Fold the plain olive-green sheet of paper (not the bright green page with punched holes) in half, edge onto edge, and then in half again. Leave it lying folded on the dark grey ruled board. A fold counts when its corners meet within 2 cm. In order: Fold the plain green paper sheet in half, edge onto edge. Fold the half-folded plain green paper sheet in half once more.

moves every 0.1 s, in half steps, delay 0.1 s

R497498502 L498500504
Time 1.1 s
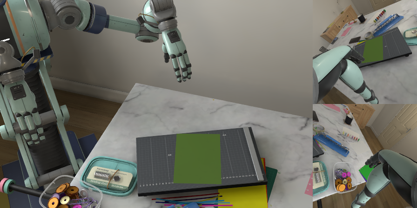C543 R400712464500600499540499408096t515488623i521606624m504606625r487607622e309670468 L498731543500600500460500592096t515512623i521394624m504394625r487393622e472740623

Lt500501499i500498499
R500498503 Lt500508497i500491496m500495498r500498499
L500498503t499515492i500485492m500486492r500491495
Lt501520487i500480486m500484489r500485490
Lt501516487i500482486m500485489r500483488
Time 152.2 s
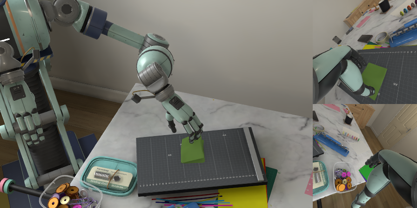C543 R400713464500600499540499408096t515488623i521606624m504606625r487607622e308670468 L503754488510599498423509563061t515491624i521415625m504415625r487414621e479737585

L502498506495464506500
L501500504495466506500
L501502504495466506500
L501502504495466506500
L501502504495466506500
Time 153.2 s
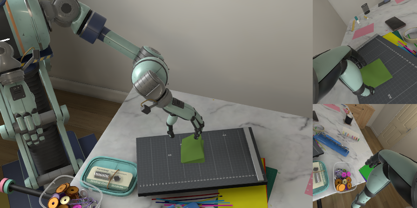C543 R399713464500600499540499408096t515488623i521606624m504606625r487607622e308670468 L504756489501600491400501506061t515491624i521415625m504415625r487414621e473742573

hold
L501512502
L504526502
L508530504
L512526503
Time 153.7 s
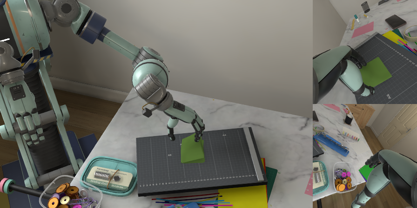C543 R399713464500600499540499408096t515488623i521606624m504606625r487607622e308670468 L505760489501600491400501506061t515491624i521415625m504415625r487414621e473743574

L514526502
L511526502
L507524503
L505522504
L504520502
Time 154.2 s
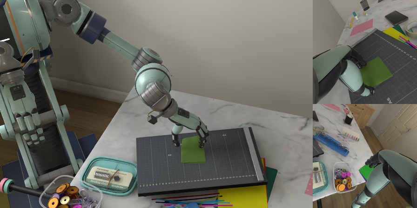C543 R400713464500600499540499408096t515488623i521606624m504606625r487607622e308670468 L508767489501600491400501506061t515491624i521415625m504415625r487414621e472745575

L502518503500500503500
L500514503e498498484
L500510503
hold
Lr500501501
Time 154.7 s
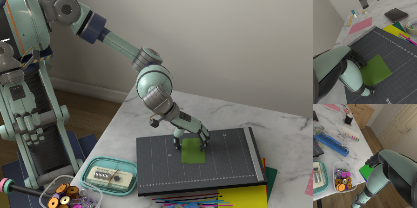C543 R399713464500600499540499408096t515488623i521606624m504606625r487607622e308670468 L508770489500600491400501506061t515491624i521415625m504416625r487414621e472745576

Lm500499501
Li499500500
Lt500498500i499502500m500501501r500502500
L498504504t500496500m500501500r500505500
L495504504t500498500i500501500m500501500r500501500
L492504503t500499500i501501500r500504500
L491504504t500495500i500504500m500502500r500506500
L491504504t500499500i500501500m500501500r500501500
L492502503t500496500i500504500m500504500r500503500
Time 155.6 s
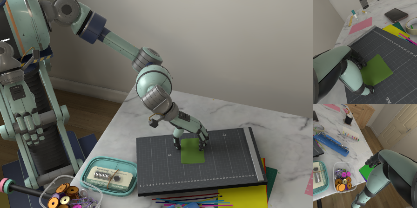C543 R399713464500600499540499408096t515488623i521606624m504606625r487607622e308670468 L508770489500600491400501506055t515488624i521418625m504418625r487418622e472746577

L494502502t500498500i500502500m500500501r500505500
L494502502t500494500i500504500m500502500r500506500
Lt500489499i500506500m500503500r500506500
Lt500488498i500507499m500503499
Lt500490498i500506499m500504499r500506500
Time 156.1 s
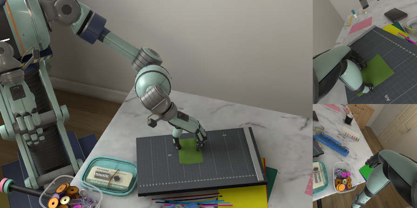C543 R399713464500600499540499408096t515488623i521606624m504606625r487607622e308670468 L507770489500600491400501506045t516482624i521423625m504421625r487421622e472746577

Lt500494499m500504500r500507500
Lt500498500
Lt499500501i500500501r500502499
L497504502501502502500t499501501r500502499
L498504504501516502500
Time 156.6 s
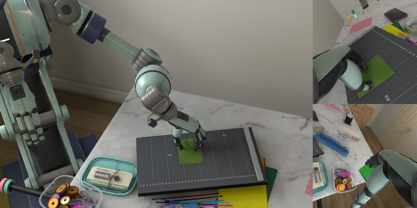C543 R399713464500600499540499408096t515488623i521606624m504606625r487607622e308670468 L507770489500600491400500507035t516476624i521428625m504425625r487424622e472746577

L499504508500530503500t499500500i500501500m500502500r501500500
L500504510498536501500t499500500
L501504512500538500500
L502504513500538500500t499500500
L501504514500538500500
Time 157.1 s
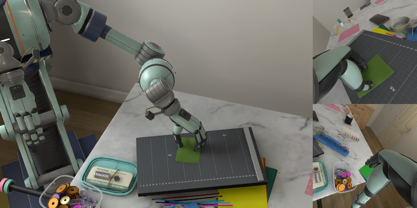C543 R399713464500600499540499408096t515488623i521606624m504606625r487607622e308670468 L507770490497600492406500535034t516477624i521428625m504427625r488425621e475744584

L501504514498538501500r499500500
L501504514498538501500
L502504516500538500500
L503504515500538500500
L503504515500538500500
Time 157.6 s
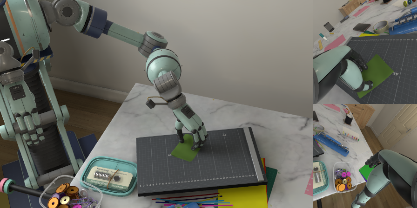C543 R399713464500600499540499408096t515488623i521606624m504606625r487607622e308670468 L507770493495600494424500565034t517477624i521429625m504427625r487426621e478740594

L502504516500538500500
L502504516500538503500
L502504516500538503500
L503504518500538500500
L502504516500538500500
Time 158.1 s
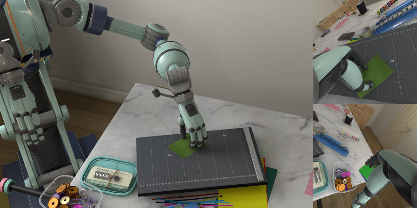C543 R399713464500600499540499408096t515488623i521606624m504606625r487607622e308670468 L507770496492600496452500588034t517477624i521429625m504427625r487425621e480735600

L502504516500538500500
L501504514500538500500
L501504514500538500500
L501504514500538500500
L501504514500538500500
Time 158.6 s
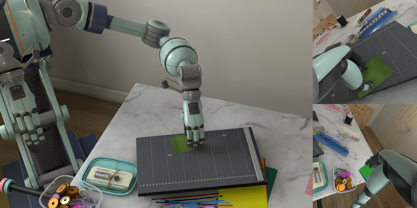C543 R399713464500600499540499408096t515488623i521606624m504606625r487607622e308670468 L508770499492600499486500599034t517477624i521429625m504427625r487425621e481732602

L499506513501536502500
L498506511501522502500
L500504510
L499504508500502500500
hold
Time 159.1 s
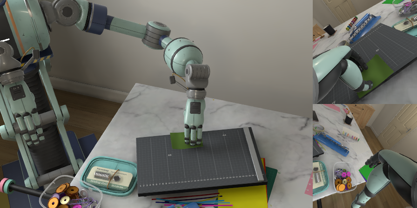C543 R399713464500600499540499408096t515488623i521606624m504606625r487607622e308670468 L508770501492600501506499600034t516476624i521429625m504427625r487425621e482732600

Lt499501500
L499506506
L499504506
L497496507
L497488507498500501500
L499474508496498501500
L498464514496496501500i500499500r500499500
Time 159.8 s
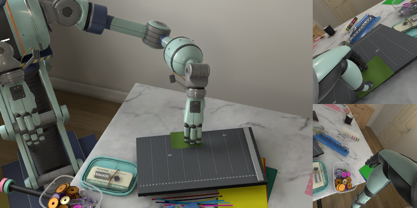C543 R400713464500600499540499408096t515488623i521606624m504606625r487607622e308670468 L508769501492600501506500600034t516477624i521429625m504427625r487425621e482732600

L499460526490494500500t499504501i500496501m500496501r500496501
L500464534483490500500t499512501i500489501m500489501r500491501
L501472532478490501500t500516500i500485500m500486500r500488500
L498478524478490501500t500513499i500488499
L496488515478490501500r500495499
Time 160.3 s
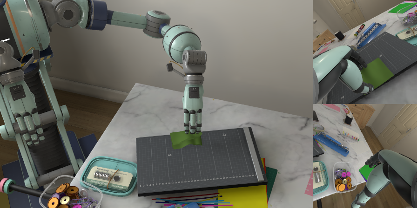C543 R399713464500600499540499408096t515488623i521606624m504606625r487607622e308670468 L508760506492599488500512599055t515488625i521418626m504417626r487416622e482727612

L495496511483492500500t500503500m500498500
L496500508490496500500
L499500508496498501500
L497500507
hold
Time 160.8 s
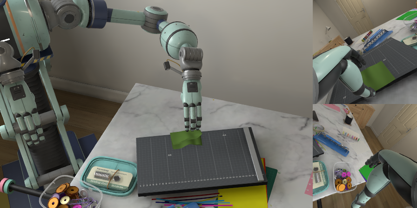C543 R400713464500600499540499408096t515488623i521606624m504606625r487607622e308670468 L507758506493597475495524597068t515495624i521412625m504412625r487412621e480727619

hold
hold
L501512504503500500500
L503524500
L500528497504500499500
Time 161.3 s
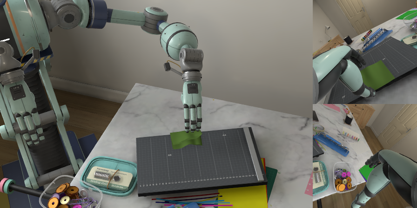C543 R399713464500600499540499408096t515488623i521606624m504606625r487607622e308670468 L507760506492597477495523597068t515495624i521412625m504412625r487411621e480728618

L499526496504500499500
L501524494504498499500
L498524494504498499500e501520460
L496524495504500499500e500518463
L499522498503500500500
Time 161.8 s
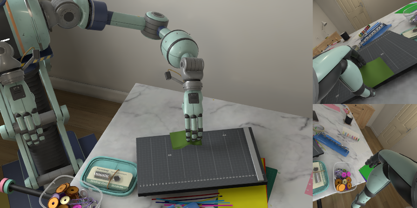C543 R400713464500600499540499408096t515488623i521606624m504606625r487607622e308670468 L508767503493598481494519598068t515495624i521412625m504412625r487411621e480731614

L500518503
L498516504
L499512506500500500500
L499510506
hold
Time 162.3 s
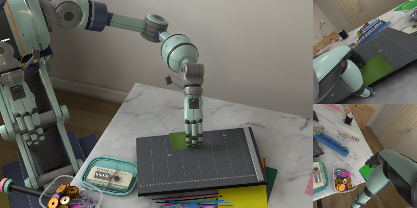C543 R399713464500600499540499408096t515488623i521606624m504606625r487607622e308670468 L508772502492598482495518598068t515495624i521412625m504412625r487411621e480732612

Lr501500501
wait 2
Li500501500r500503500
L501502504t500495500i500503500m500502500r500507500
Lt500499500i500502500m500501500r500501500
L499504506498500501500t500497500i500504500m500504500r500503500
Lt500499500i500501500m500501500r500505500
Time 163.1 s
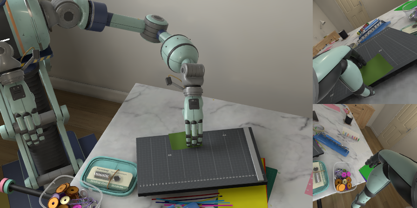C543 R399713464500600499540499408096t515488623i521606624m504606625r487607622e308670468 L508772502493598481495518598064t515493625i521413625m504414625r488413622e479733612

L499502508497498500500t500494500i500503500m500502500r500506500
L498502511497498500500t500498500i500503500m500502500r500502500
L499502513497500500500t500496500i500505500m500505500r500504500
L499502513496500501500t500496500i500505500r500505500
L498502511496500501500i500505500m500505500
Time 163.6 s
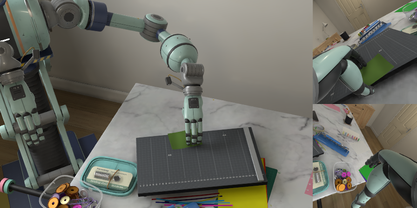C543 R399713464500600499540499408096t515488623i521606624m504606625r487607622e308670468 L508772503493597478495522597057t515489625i521418625m504417625r488417622e479733614

L498502511496500501500i500504500m500505500r500505500
L498502511496500501500r500505500
Lt499500500i501500500m500501500
Lt500495500i500502500m500501500r500506500
L499500506t500490499i500505499m500503499
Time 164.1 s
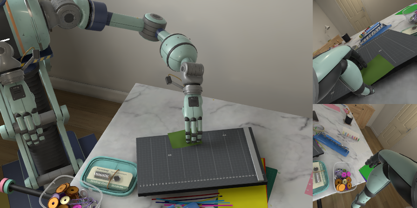C543 R399713464500600499540499408096t515488623i521606624m504606625r487607622e308670468 L508772504493596474495525597052t516488625i521423625m504420625r488420622e478734616

hold
Lt500490499i500504500r500502499
Li500504500m500503500r500502499
Lt500490499i500505500m500504500
L499500506497498500500t500489499i500506499m500505500r500502500
L499500508t500489499i500506499
L498500511496500501500t500490499i500506499m500506499
L499500513493500500500r500502500
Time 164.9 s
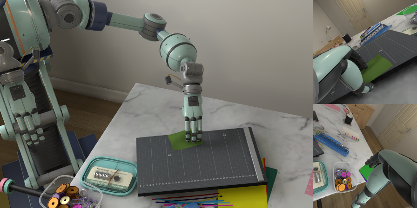C543 R399713464500600499540499408096t515488623i521606624m504606625r487607622e308670468 L508772504493596473494527596042t516481624i521427625m504421626r488421622e478734617

L499500513493500500500t499492499i500505500m500506499
L500500510494500499500
L499500508t499496500i500503500
Lt499498500m500504500
Lt499500500
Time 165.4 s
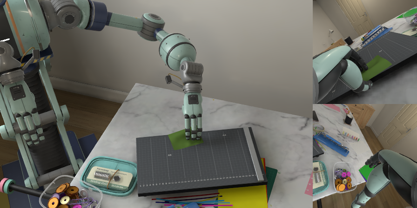C543 R399713464500600499540499408096t515488623i521606624m504606625r487607622e308670468 L508772505493594468495532595032t516476624i521431625m504426625r488422622e476736620

hold
Lt499500500i500501500
L497496507498500501500t500501500i500499500m500501500
L497490507t500501500i500497500r500502500
L497482507t500505500i500492500m500496499r500499500
L500470507504498499500t500502500i500495500m500499499r500502500
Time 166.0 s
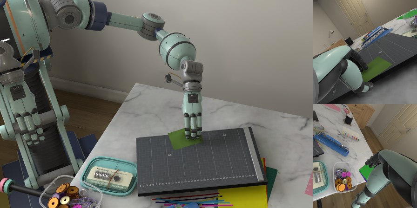C543 R400713464500600499540499408096t515488623i521606624m504606625r487607622e308670468 L507771506493594467495532594037t515479624i521429625m504427625r488423622e476735620

L499460506510500500500t500504500i500494500m500496500r500498500
L498456504511500502500t500502500i500498500m500498500r500499500
L500454503510500500500t500505500i500495500m500495500r500495500
L500458503507500500500t500507500i500493500m500493500r500493500
L499472506504500499500t500509500i500492500m500492500r500492500
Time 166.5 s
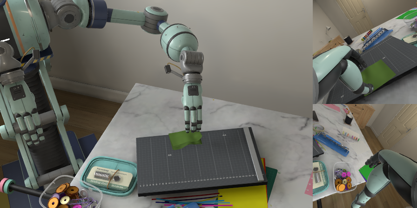C543 R400713464500600499540499408096t515488623i521606624m504606625r487607622e308670468 L508760505493597475495524597050t515485624i521421625m504421625r488420622e480727619

Lt500506500
hold
hold
L510500493503486498500
L518502484506476495500t500504500i500496500m500496500r500496500
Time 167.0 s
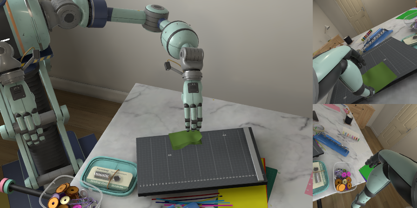C543 R400713464500600499540499408096t515488623i521606624m504606625r487607622e308670468 L508758505493597477494522597063t515492624i521414625m504414625r488414622e481725618

L515506489504484495500t500507500i500493500m500493500r500493500
L504514499t500510500i500490500m500490500r500490500
L499524506497498500500t500508500
L497532507i500496500
L499536506497500500500
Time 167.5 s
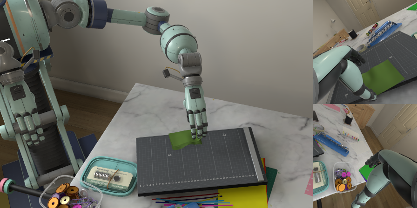C543 R400713464500600499540499408096t515488623i521606624m504606625r487607622e308670468 L511762502498598479484521597084t515503624i521404625m504404625r488403622e482726615

L500534503t500499500i500501500
L498530504i500501500
L499522506499498498500t500498500i500502500m500502500r500501500
L499514508t500496501i500503501r500502500
L499506508497500500500t500493501i500504501m500503501r500504500
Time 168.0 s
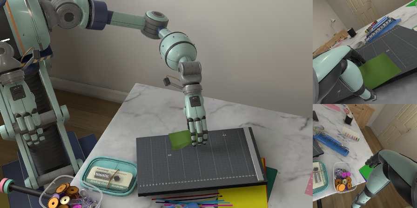C543 R400713464500600499540499408096t515488623i521606624m504606625r487607622e308670468 L511770502499597478484522596082t515502624i521405625m504404625r488403622e480730615

Lt500497500i500502500m500503500r500501500
L497500507497500500500t500498500m500501500r500504500
L497500507t500502499i500498499m500501500r500501500
L499500508t500499500i500502500m500504500r500504500
L500498510497498500500t500501500i500501500m500501500r500505500
